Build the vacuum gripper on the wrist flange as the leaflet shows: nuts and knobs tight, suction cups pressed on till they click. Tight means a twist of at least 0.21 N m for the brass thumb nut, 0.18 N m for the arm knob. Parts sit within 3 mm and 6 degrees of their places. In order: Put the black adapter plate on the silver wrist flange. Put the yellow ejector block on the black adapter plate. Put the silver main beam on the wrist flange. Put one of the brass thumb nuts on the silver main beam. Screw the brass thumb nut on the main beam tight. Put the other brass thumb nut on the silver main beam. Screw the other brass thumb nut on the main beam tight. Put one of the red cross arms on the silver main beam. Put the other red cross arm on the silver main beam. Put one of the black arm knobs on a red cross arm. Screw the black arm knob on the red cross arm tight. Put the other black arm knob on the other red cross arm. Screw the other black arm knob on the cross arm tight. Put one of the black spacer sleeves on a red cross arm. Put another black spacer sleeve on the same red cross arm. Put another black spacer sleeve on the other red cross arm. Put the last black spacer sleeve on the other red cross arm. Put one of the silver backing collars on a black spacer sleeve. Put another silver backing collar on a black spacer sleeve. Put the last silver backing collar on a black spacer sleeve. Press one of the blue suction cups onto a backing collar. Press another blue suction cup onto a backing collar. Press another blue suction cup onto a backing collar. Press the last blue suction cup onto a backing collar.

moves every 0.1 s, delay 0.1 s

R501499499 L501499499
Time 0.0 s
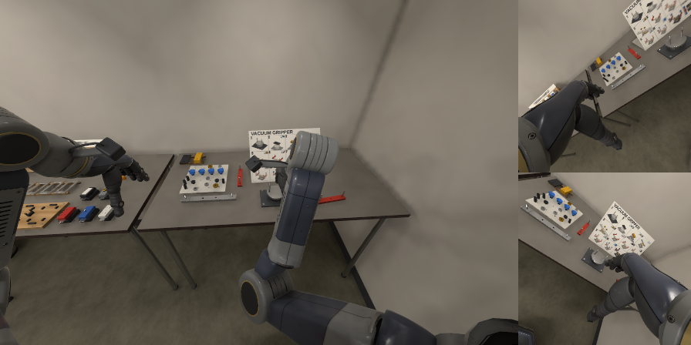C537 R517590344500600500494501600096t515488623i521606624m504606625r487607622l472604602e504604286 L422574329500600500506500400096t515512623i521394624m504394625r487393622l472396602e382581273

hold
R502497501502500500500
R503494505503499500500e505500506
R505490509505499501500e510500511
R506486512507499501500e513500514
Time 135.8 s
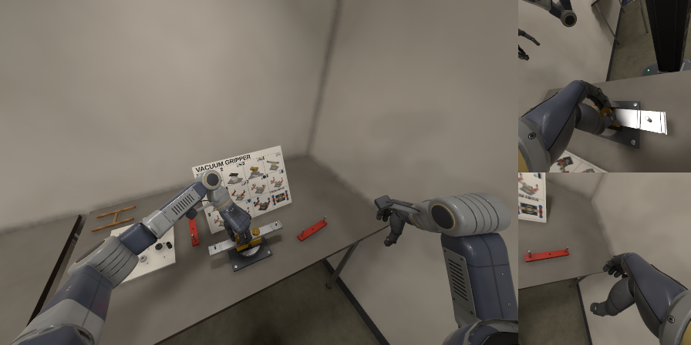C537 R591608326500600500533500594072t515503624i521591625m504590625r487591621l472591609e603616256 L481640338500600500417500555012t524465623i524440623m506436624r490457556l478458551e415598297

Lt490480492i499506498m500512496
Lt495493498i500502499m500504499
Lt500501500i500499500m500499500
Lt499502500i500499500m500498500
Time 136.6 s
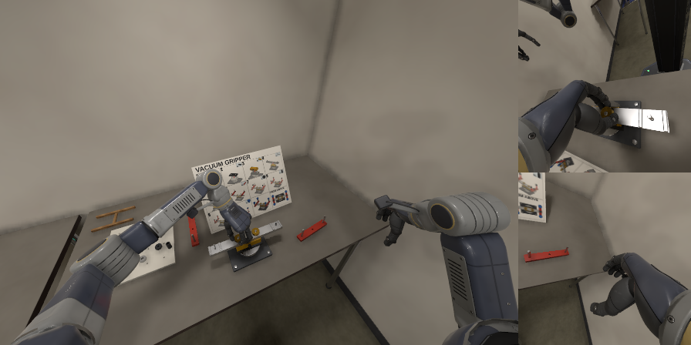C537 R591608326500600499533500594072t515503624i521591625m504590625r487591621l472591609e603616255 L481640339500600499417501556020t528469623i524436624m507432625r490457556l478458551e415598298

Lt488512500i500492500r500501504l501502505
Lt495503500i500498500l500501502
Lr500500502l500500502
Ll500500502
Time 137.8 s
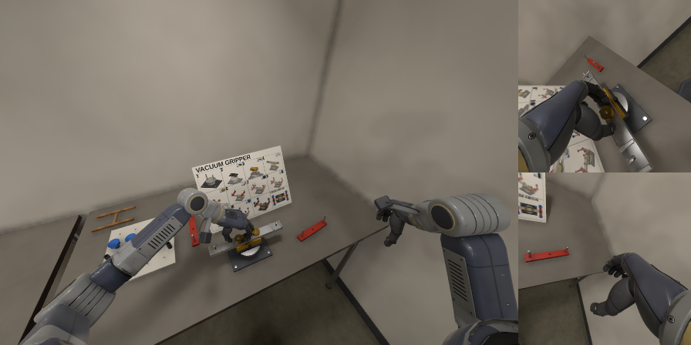C537 R591608326500600499533500594072t515503624i521591625m504590625r487591621l472591609e603616255 L481641339499600500405499467042t515482624i524425625m507425625r490459566l479461560e405610280

L500499500500489499500e499502497
L499500499
hold
hold
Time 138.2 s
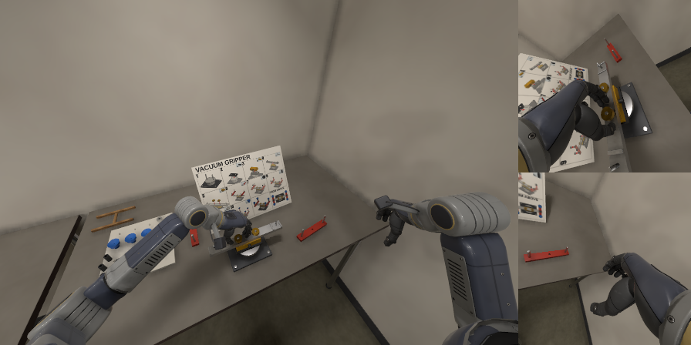C537 R591608326500600499533501594072t515503624i521591625m504590625r487591621l472591609e602616255 L481640339500600501418501443042t515482624i524425625m507425625r490460566l479461560e404613276

L499500499
L498501499
L498500499500500501500
hold
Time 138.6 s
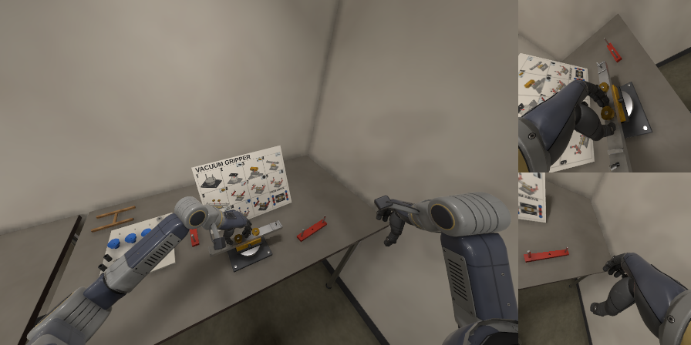C537 R591608326500600499533500594072t515503624i521591625m504590625r487591621l472591609e602616255 L481640339500600501418501443042t515482624i524425625m507425625r490460566l479461560e404613275

hold
hold
Lt500492500i499508500m500508500
Lt500488500i499511500m500512500
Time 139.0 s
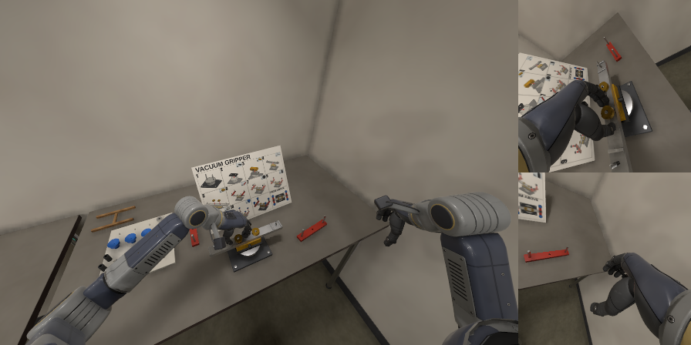C537 R591608326500600499533500594072t515503624i521591625m504590625r487591621l472591609e602616255 L481640339499600500418500443042t515482624i524425625m507425625r490460566l479461560e404613276

Lt500489500i500511500m499512500
Lt500492500i500504500m499505500
Lt501496499i500503499m500503498
Lt502480493i498510497m500510495r500500498l500500498
Lt504465485i497518494m499517492r500500497l500500497
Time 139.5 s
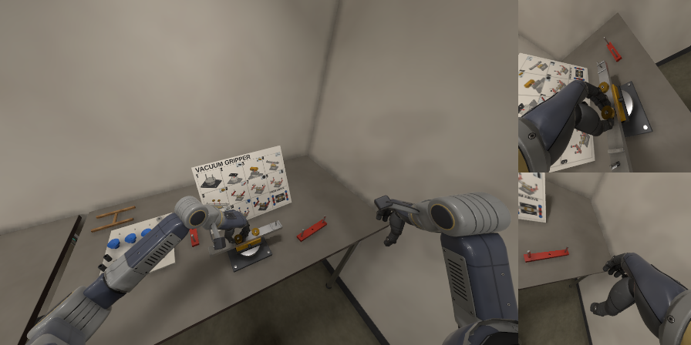C537 R591608326500600499533501594072t515503624i521591625m504590625r487591621l472591609e602616255 L481640339499600500418500443023t515473625i524434625m506435626r490460566l479461560e404613276

L500500498t505462481i497521492m499519490r500500497l501500497
Lt505461482i497522492m499520491r500500497l501499497
Li497523492m499520491r500500497
L500499498500509500500t505462481r500500497l500500498
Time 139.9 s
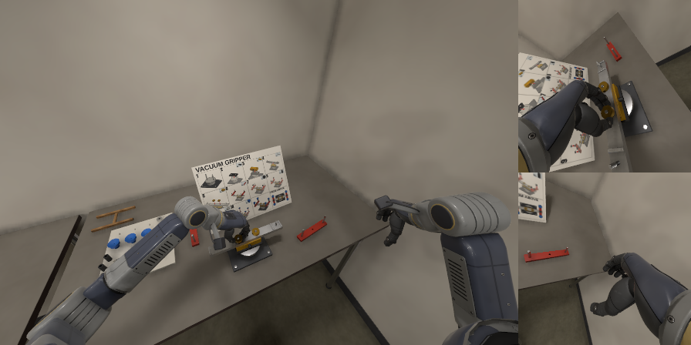C537 R591608326500600499533500594072t515503624i521591625m504590625r487591621l472591609e603616255 L481641339499600501418500443019t515470624i523435625m506437624r490460562l479461556e404613276

L499500498500525500500t505463482i498521492m500518491r500500497l500500498
L499500499500536500500t504467485i498520493m501516493l500500498
L500500498500539500500t501469487i498519493m500514494r500499498l500499498
L501500496499540500500t496472488m500512494r500499498
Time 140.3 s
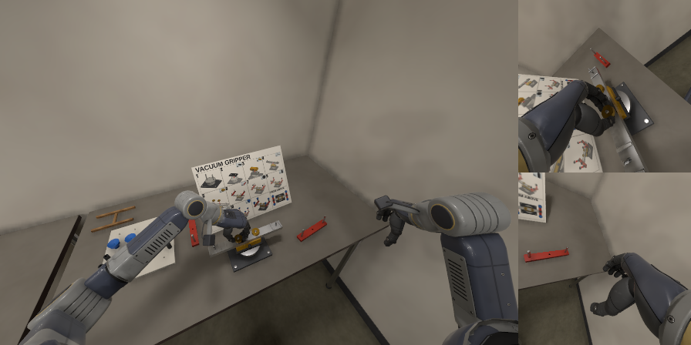C537 R591608326500600499533501594072t515503624i521591625m504590625r487591621l472591609e602616255 L480640339499600501404500471019t520470624i524434626m506438625r490460559l479460553e404609280

L500499495499541500500t492473490i498519494m501510496l500499499
L500499495500541500500t489475490i499518494m501508496r500499499l500499499
L499500495500541500500e520479529
L499499494499532500500t486475490m501507497r499499499e518482523
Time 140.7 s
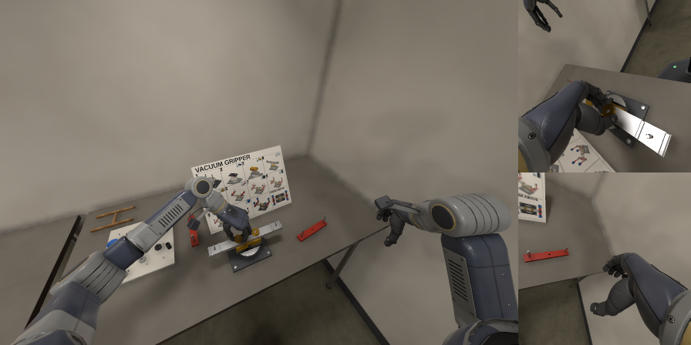C537 R591608326500600499533501594072t515503624i521591625m504590625r487591621l472591609e602616254 L481640339500600501404500529017t525469623i524434626m505441624r490459557l478459552e409602291

L498499494499516500500t484476490r499499499e510491511
hold
L498499494500503500500t482476490i497517494r500499499
hold
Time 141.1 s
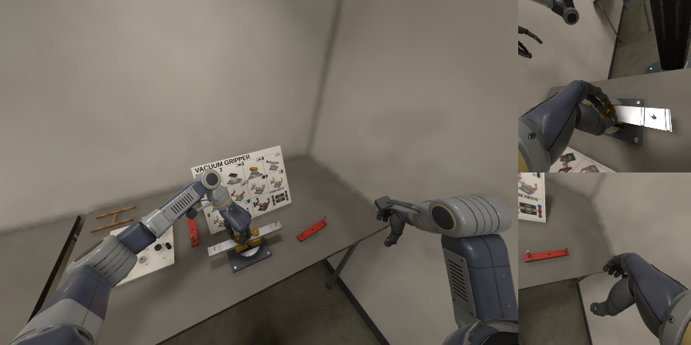C537 R591608325500600499533501594072t515503624i521591625m504590625r487591621l472591609e602616254 L481641339501600501415500553017t525469623i525434626m504441624r490458556l478458551e413597296

hold
Lt492488496i499508498m501504498
Lt503499500i501498501m499503499
L499500499t504500500i501496501m499502499
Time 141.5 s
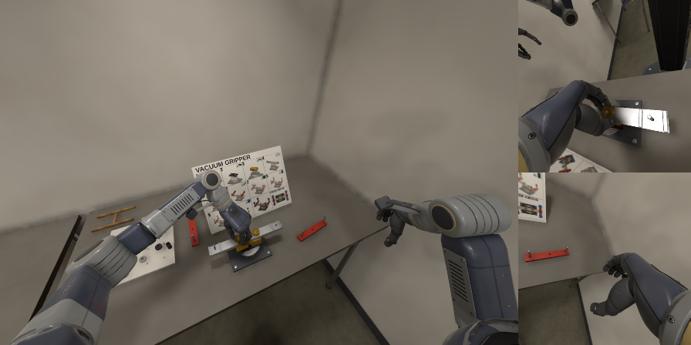C537 R591608326500600499533500594072t515503624i521591625m504590625r487591621l472591609e602616255 L481641339501600501416500554019t521471624i524436625m505437625r490457556l478458551e414598297

Lt503501500i500495500m500500499
Lt501502499i500495500m500499499
Lt498507500i500493500m500491500r500501502l500501501
Lt494509500i500494500m501486500r500502506l501503503
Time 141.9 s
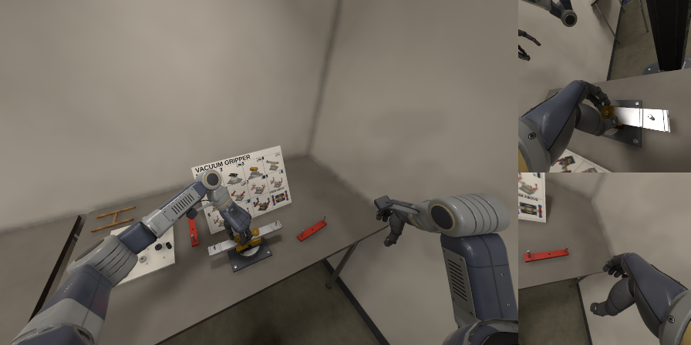C537 R591608326500600499533501594072t515503624i521591625m504590625r487591621l472591609e602616255 L481641339501600501417500555024t525473624i524430626m504437625r490457556l478458551e414597297

Lt492507501m502489501r500502506l501502505
Lm502496500r500502504
Lt496501500m501500500r500501503l500500502
Lr500500502l500500502
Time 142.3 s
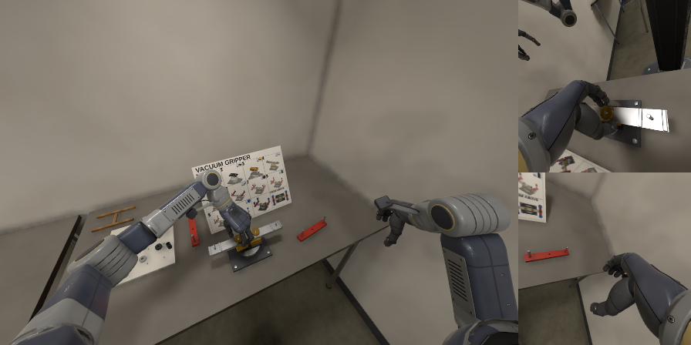C537 R591608326500600499533500594072t515503624i521591625m504590625r487591621l472591609e602616255 L481641339501600501417500555042t518481624i524425626m506424625r490460562l479461556e414597297

Lr500500502
L499499499500488500500r500500502l500500502
L499500499500467500500t499500500r500500502
L499500498500453500500l501500502e476522468
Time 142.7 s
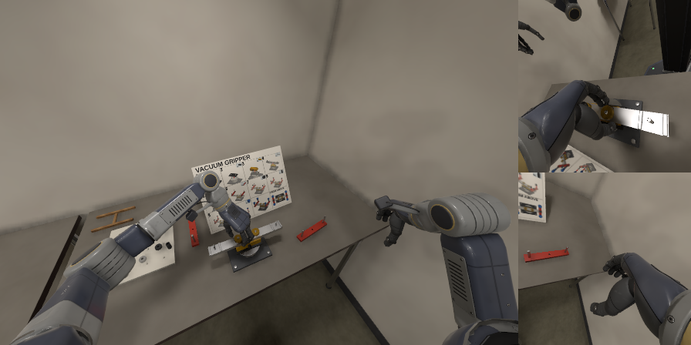C537 R591608326500600499533501594072t515503624i521591625m504590625r487591621l472591609e602616255 L480641339500600501410500543042t516481624i524424626m506425625r490460565l478461558e413598295

L498499498500449500500
L499499499500448500500
L500500500500448500500
L501500499500460499500
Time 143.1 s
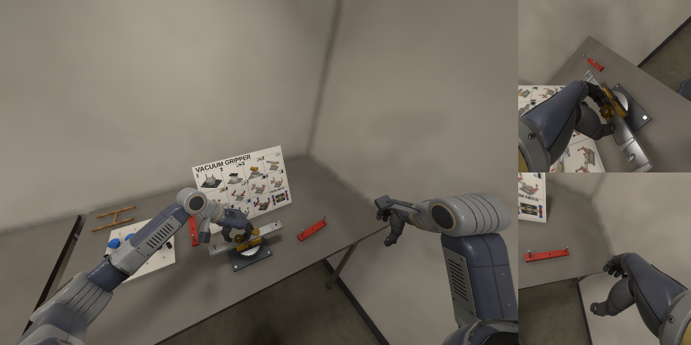C537 R591608326500600499533500594072t515503624i521591625m504590625r487591621l472591609e603616255 L481641339499600500405499467042t515481624i524424626m506425625r490460566l479461560e404608281

L500499499501481499500e499506491
L500499500501495500500
L499500499
hold
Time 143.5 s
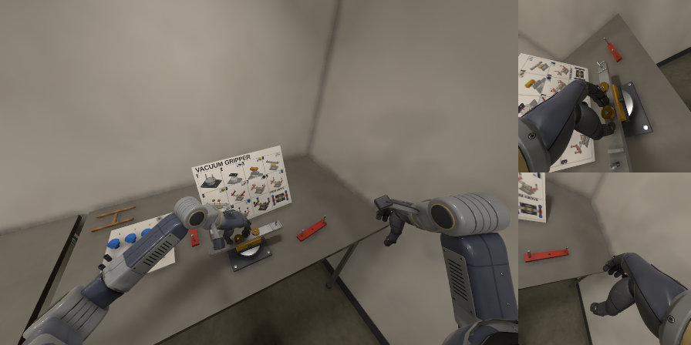C537 R591608326500600499533501594072t515503624i521591625m504590625r487591621l472591609e602616255 L481640339500600501418501443042t515481624i524424626m506425625r490460566l479461560e403612276

hold
L500500498
hold
hold
hold
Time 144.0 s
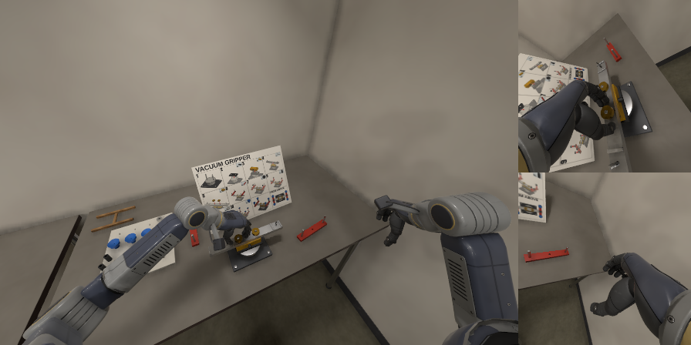C537 R591608326500600499533500594072t515503624i521591625m504590625r487591621l472591609e602616255 L481641339500600501417500444042t515481624i524424626m506425625r490460566l479461560e403612276

Lt500495500i500507500m500505500
Lt500489500i500513500m500511500
Lt500489500i500513499m500512500
Lt500491500i499507499m500505500
Lt500499499
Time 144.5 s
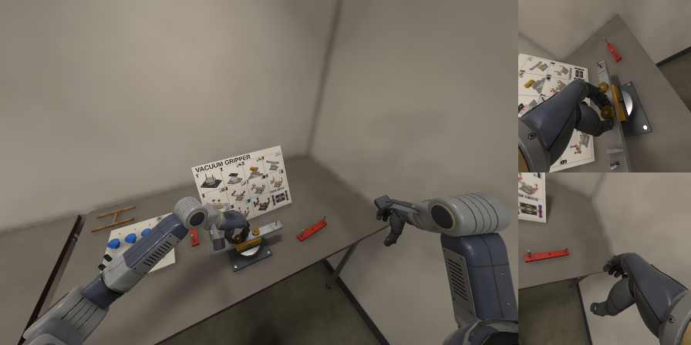C537 R591608326500600499533500594072t515503624i521591625m504590625r487591621l472591609e602616255 L481640339500600501417501444023t515473625i525435626m506434626r490460566l479461560e403612276

Lt502483494i498510497m500508496r500499498l500500498
Lt504468487i497518494m500516493r500500497l500500497
Lt505461481i497522491m499520490r500500497
Lm499519491r500500497l501500497
Lt504461481i496522491m499520490r500500497
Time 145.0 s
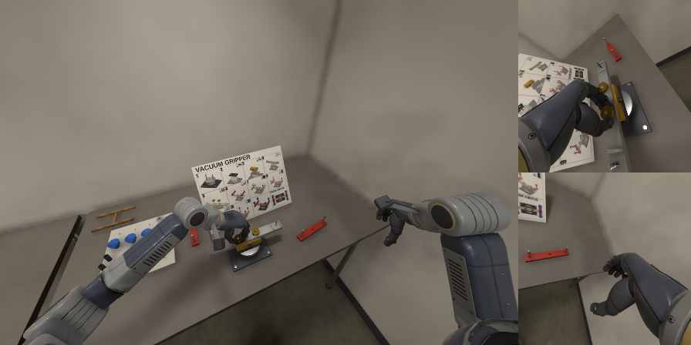C537 R591608326500600499533500594072t515503624i521591625m504590625r487591621l472591609e602616255 L481641339500600501417500444019t516470624i525437625m506435625r490460563l479461557e403612276

L500499499500505500500t504462482m499520491r500500497l501499498
L500500499499519500500t504463482i496521492m499519491r500500497l500500498
L499500499500533500500t503465484i497520493m500518492l500500498
L499500499500539500500t501467485i498519493m501516493r499499497l500499498
